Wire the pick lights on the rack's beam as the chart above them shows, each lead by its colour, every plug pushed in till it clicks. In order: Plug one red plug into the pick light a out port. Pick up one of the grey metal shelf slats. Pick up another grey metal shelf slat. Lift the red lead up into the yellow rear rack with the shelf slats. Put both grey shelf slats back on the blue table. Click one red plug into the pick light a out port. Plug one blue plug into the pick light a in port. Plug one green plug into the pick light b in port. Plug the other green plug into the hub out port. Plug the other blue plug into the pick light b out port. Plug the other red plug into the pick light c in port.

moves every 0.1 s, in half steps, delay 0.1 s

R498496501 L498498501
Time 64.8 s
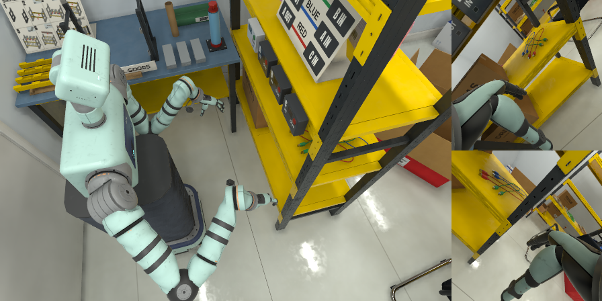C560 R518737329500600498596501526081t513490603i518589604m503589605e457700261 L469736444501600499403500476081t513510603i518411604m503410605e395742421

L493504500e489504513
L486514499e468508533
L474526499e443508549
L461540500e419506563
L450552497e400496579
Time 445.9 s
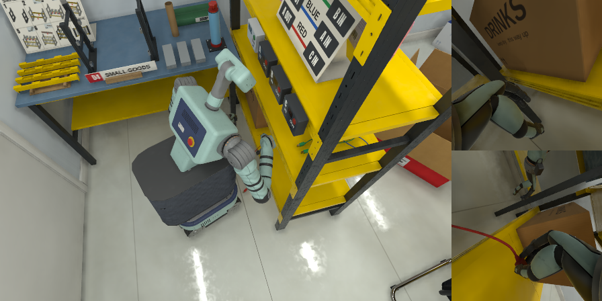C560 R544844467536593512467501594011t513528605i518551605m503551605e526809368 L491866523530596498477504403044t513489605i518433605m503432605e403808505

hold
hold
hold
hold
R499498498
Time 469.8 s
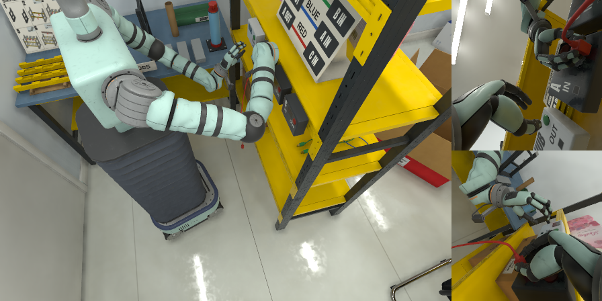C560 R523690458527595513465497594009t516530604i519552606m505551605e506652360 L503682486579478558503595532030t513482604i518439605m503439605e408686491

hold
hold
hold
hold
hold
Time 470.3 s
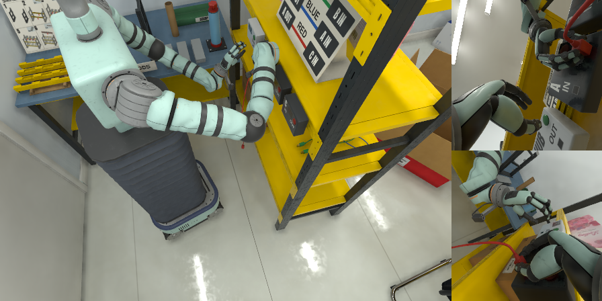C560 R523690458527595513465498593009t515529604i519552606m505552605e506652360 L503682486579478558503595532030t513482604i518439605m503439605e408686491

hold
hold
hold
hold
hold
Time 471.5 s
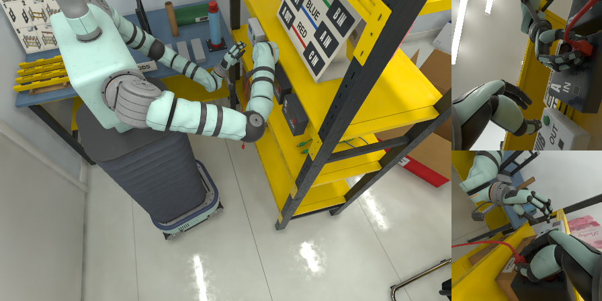C560 R523690459529595513464498593009t515529604i519552606m505551605e506652360 L503682486579478558503595532030t513482604i518439605m503439605e408686491

R514502504501500497500
hold
R515502503501500497500
hold
Rt502532482
R513502502t502531484i497477489m499488495
R510502501t501529486i497479490m499489495
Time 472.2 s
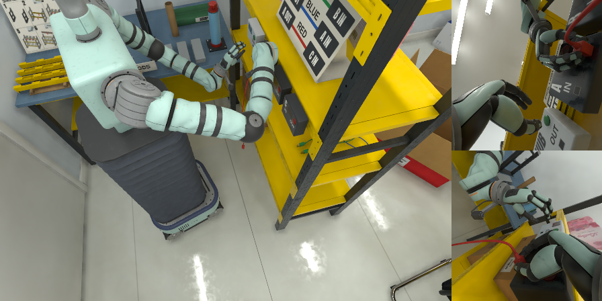C560 R523690459530594514464498593009t516529604i519552606m505551605e506652360 L502682485579477558503595532030t513482604i518439605m503439605e408686491

R507502500t499527487i497480491
R504502500t499526488i497481492m499490496
R499502498t498525489i494482492m499491496
R496500498t497525489
R496498498
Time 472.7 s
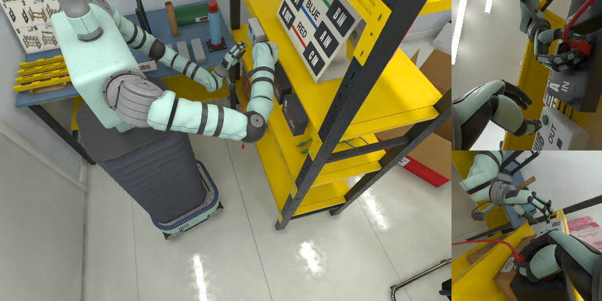C560 R523690459530594514464498593010t517529604i518552606m504551605e506652360 L503682486579478558503595532030t513482604i518439605m503439605e408686491

R495498499t499524490i502482493
R494498497
R491498496
R487498498t500524489i497484493m501492496
R487498498
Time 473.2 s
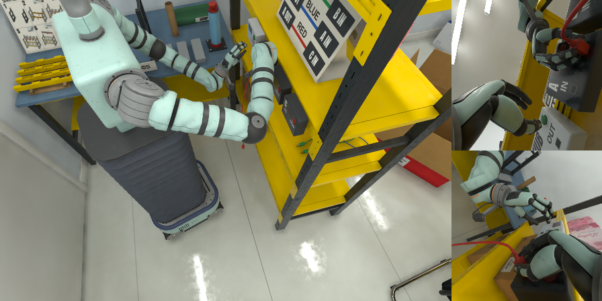C560 R523690458530594514464498593010t515528604i520551605m503551605e506652359 L504683486579478558503595532030t513482604i518439605m503439605e408686491

hold
hold
hold
R496496500500500500500t503523490i501485494
R497496499t503522491i501486495m500492497
R500496500t502521491m500493497
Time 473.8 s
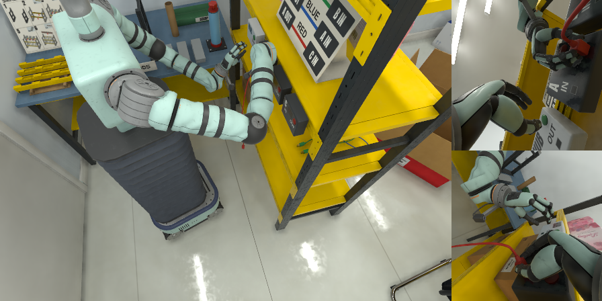C560 R522690458530594513465498593010t513528604i516551605m504551605e506652359 L503682486579478558503595532030t513482604i518439605m503439605e407686491

R502498499t501516495i500490497m500495498
R502498499t500506498i500496499m500498499
Rt500499500i499500500m501500500
Rt500499500i500501500m500501500
Rt499498500i500501500m500502500
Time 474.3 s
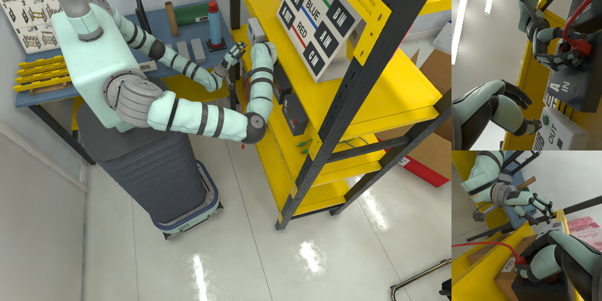C560 R523690458530594513464498593013t514527604i516553606m504553606e506652359 L503682486579478558503595532030t513482604i518439605m503439605e408686491

Rt499498500i500502500m500502500
Rt499494499i500505499m500505499
Rt500490500i500510499m500509500
Ri501508500
Ri501504500
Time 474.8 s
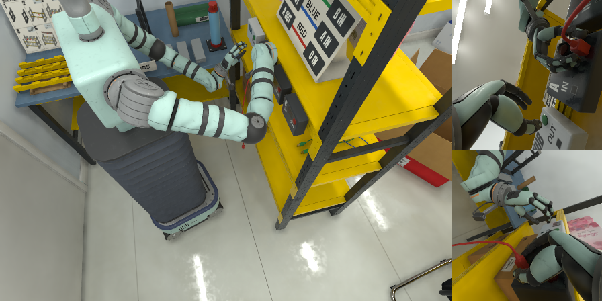C560 R523690458530594513464498593029t513519604i516561605m504560605e506652359 L503682486579478558503595532030t513482604i518439605m503439605e408686491

Rt500498500
hold
Rm499500500
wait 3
R496494500i501501500
R493486500
R489476497t500499500i500501500m500501500
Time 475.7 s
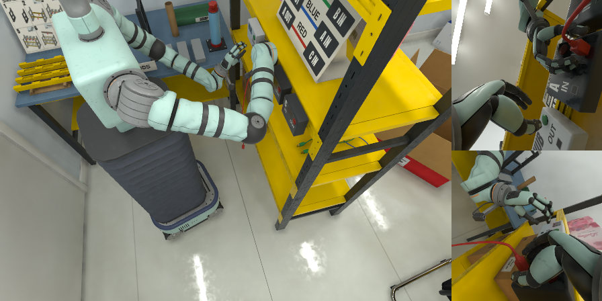C560 R523690458530594513464498593034t513516604i517563605m503563606e506652359 L503682486579478558503595532030t513482604i518439605m503439605e408686491

R486470496
R485470495t500498500i500501500
R479474484t500499500
R473480474t500499500i500501500m500501500
R471484470t500499500i500501500
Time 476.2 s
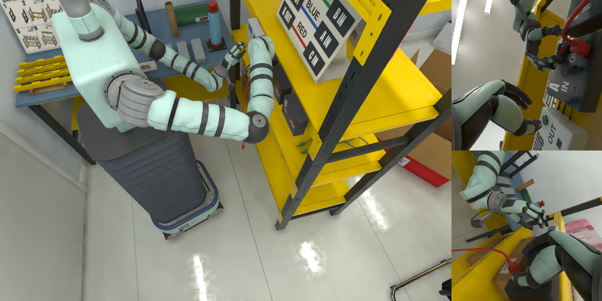C560 R519683456531594514464498593037t513515604i518564605m503564606e507649357 L503682486579478558503595532030t513482604i518439605m503439605e408686491

R473484469t500498500i500501500m500502500
R471482470i500501500
R472482472
R484488484
R493496495
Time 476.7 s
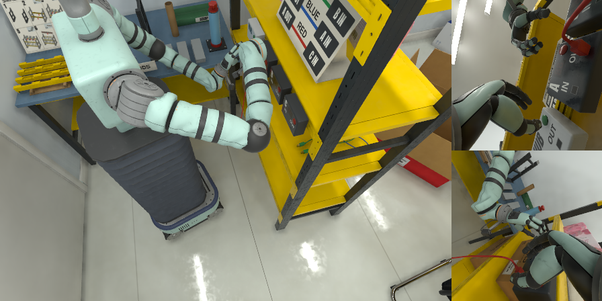C560 R512679448531594514465498593040t513513604i518565605m503566606e507646348 L503682486579478558503595532030t513482604i518439605m503439605e408686491

hold
R498498501
hold
R496500498 L493496504500502500500
R494502494501502502500 L489498509500506500500
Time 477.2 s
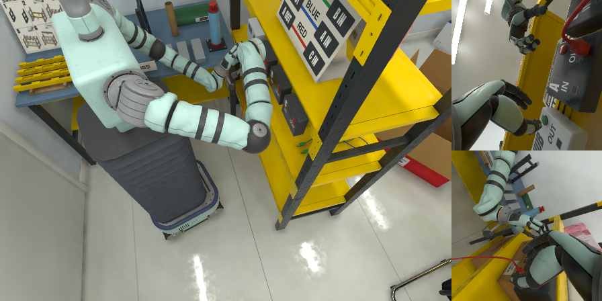C560 R512679448530594513464498593040t513513604i518565605m503566606e507646348 L503682486579478558503595532030t513482604i518439605m503439605e408686491

R493506492503502505500 L485498514500508500500
R494510490506504506500 L479498519498510501500
R493512488506504506500 L473496525498514501500e478486541
R494514485504504507500 L470494529498516501500
R495516484505506509500 L470494532499514503500
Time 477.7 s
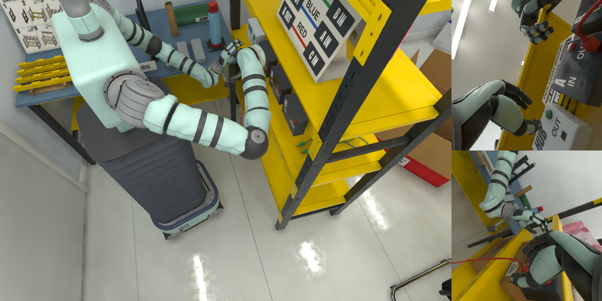C560 R510682445527595516467493594040t513513604i518565605m503566606e506649344 L499683490584479551505595531030t513482604i518439605m503439605e403685499

R494516482507506508500 L469496530500514504500
R494516482506506506500 L467494531500514504500t500496500i500502500m500501500
R495516484504508507500 L467492531501512506500t500500501i500501500
R495516484505508509500 L468492528501512509500t500501500e471470545
R493514483507506508500 L468494528501512509500t500501500
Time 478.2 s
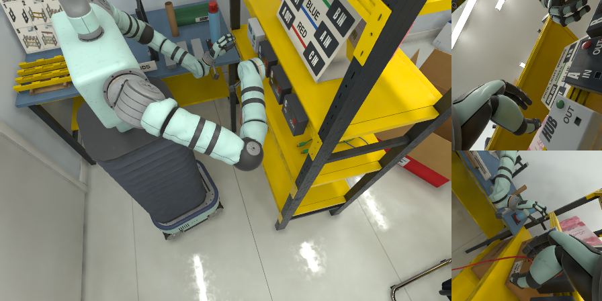C560 R509687441521596519474486596040t513513604i518565605m503566606e502653338 L491682499591484539504595530027t513480604i518440605m503440605e393679511

R493514483507506508500 L469492530502510511500
R494516482507508508500 L470492529501508513500
R494516482507510508500 L472492528499508514500
R494516482505510509500 L471492526499508514500
R494516482505508509500 L470492524497506515500
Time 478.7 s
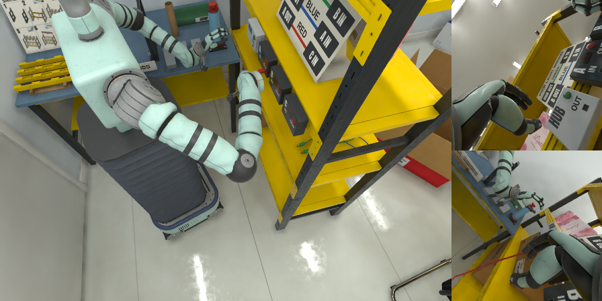C560 R508692437515596524482478596040t513513604i518565605m503566606e498657331 L484681507595496530495595530028t513481604i518440605m503440605e383669523

R494514482507508508500 L471492526497502515500
R493514481507510508500e475520477 L471492526496502516500e473456525
R493514481507512508500 L473490525494500517500
R495514480507512508500 L472490528494498517500
R495516480506510506500 L470492529494498517500
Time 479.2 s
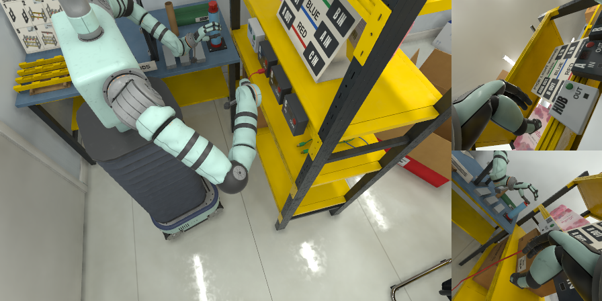C560 R507697432510595529494472596040t513513604i518565605m503566606e492662324 L477680514595513527480594527028t513481604i518440605m503440605e374657530

R496518481506510506500 L471492531492494518500
R496518481507512508500 L471494531491492517500t500499500
R496516481507512508500 L472494528488492516500
R494516482505512509500 L473494530488490516500
R496516481505514509500 L473494530487488514500
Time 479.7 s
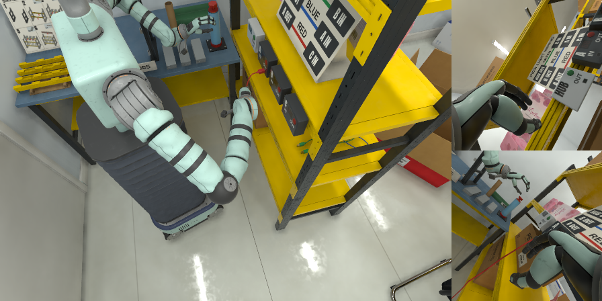C560 R506702427506594534506466594040t513513604i518565605m503566606e485665319 L469679523590531530462591517028t513481604i518440605m503440605e365646534

R496516481506514506500 L473494530486486513500
R496516481506512506500 L473494530484484512500
R495516480506512506500 L470494529484482512500
R494516482506512506500 L470494529484480509500i500501500m500501500
R494514482506514506500 L472492528483480507500
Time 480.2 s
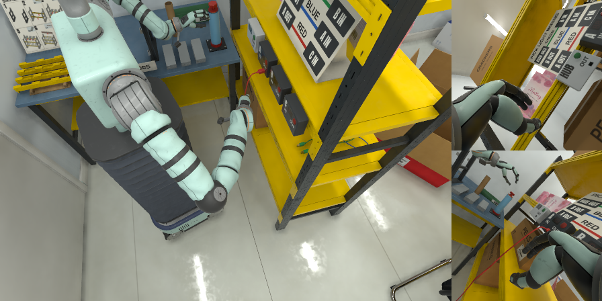C560 R505708422504592538520462590040t513513604i518565605m503566606e477669314 L461679533580547536450586498028t513480604i518440605m503440605e359636535

R493516481504514507500 L470494529482478506500
R493516481504512507500 L469494530481476504500e491476501
R493518481504514507500 L469492530482476501500
R495516480506514506500 L468490528484474500500
R495512480505512504500 L468490525486476499500
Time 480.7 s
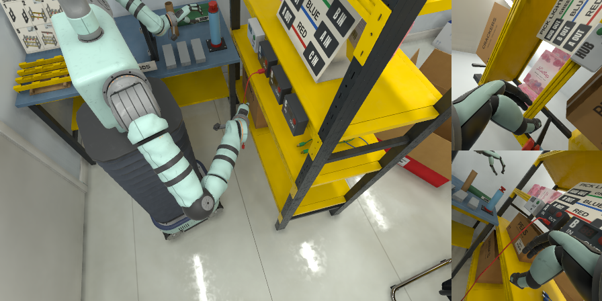C560 R503713417503591542534460585040t513513604i518565605m503566606e468674311 L452679542569558543449581472027t513480604i518441605m504441605e356630535

R496512481502510503500 L471492522487478498500
R495508487502508503500 L475494517492482498500
R498504492501506502500 L483494510495488499500
R500502496 L491496505496494498500
R499500498500502500500
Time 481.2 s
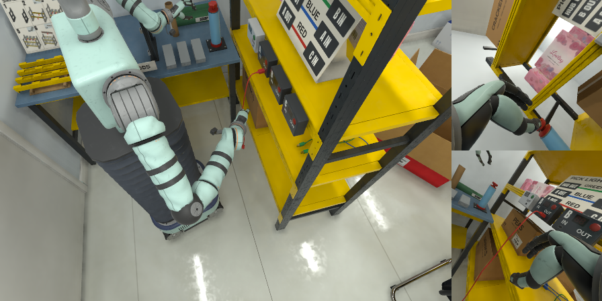C560 R502716413503590544543459580040t513513604i518565605m503566606e461677309 L445678547562562548457578455027t513480604i518441605m504441605e353626534

hold
L499496498
hold
B498494497
B494484491
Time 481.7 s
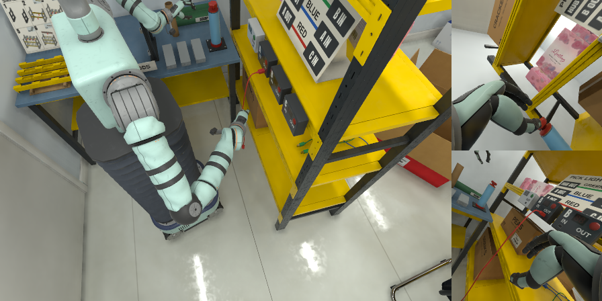C560 R502716413504590544544459580040t513513604i518565605m503566606e460677309 L444678548562562548458578454027t513480604i518441605m504441605e353626534

B490474485
B486465480
B482456475
B479449471
B477445469
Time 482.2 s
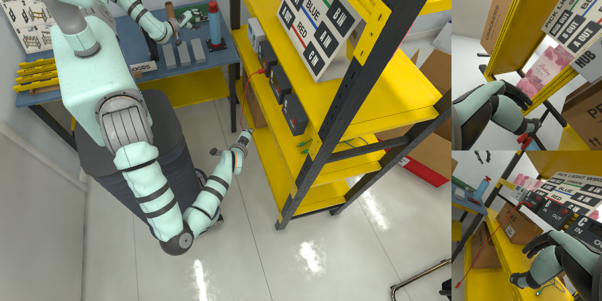C560 R505716385507590544550459576040t513513604i518565605m503566606e456677287 L457678524565562544454578457027t513480604i518441605m504441605e363626520

B476442467
B476441466
B477443467
B479447470
B481452473
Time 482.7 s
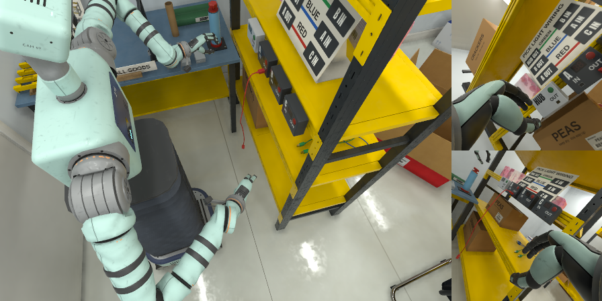C560 R505716337512589543559459569040t513513604i518565605m503566606e443677248 L475678481570562535449578464027t513480604i518441605m504441605e381626489

R498496504 B484459477
B487468482
B491478488
B496489494
hold
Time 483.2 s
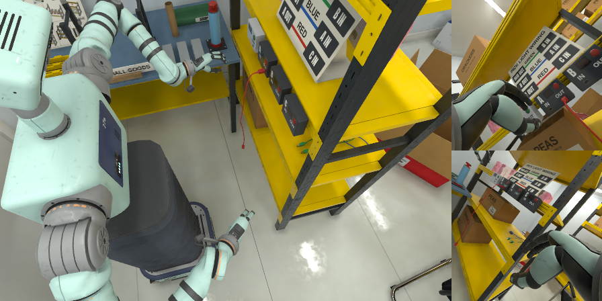C560 R501716310516589542564458565040t513513604i518565605m503566606e433678223 L482677455573562530447578468027t513480604i518441605m504441605e390626469

hold
hold
hold
hold
hold
